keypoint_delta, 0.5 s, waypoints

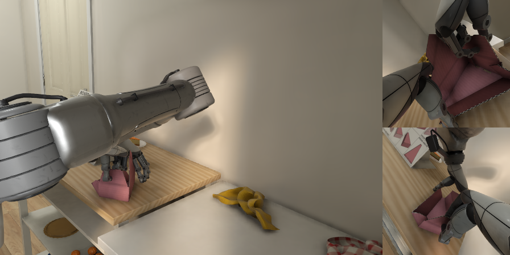R -241 455 938, 1 100 -1, 40 0 92, 0, tips 17 32 122, 22 45 118, 7 49 68, -11 46 60. L -208 494 1048, 5 100 -3, -89 6 46, 104, tips 8 13 132, 25 -114 134, 7 -113 135, -12 -113 131. Base. Camera 527, 2 27 96, 100 -6 0

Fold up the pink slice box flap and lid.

R503502501499501501499500501t502519494i503489492m500499501r500499501 L497510502510501493497497503t501496502i500505502m500504500r500504500 B500500500
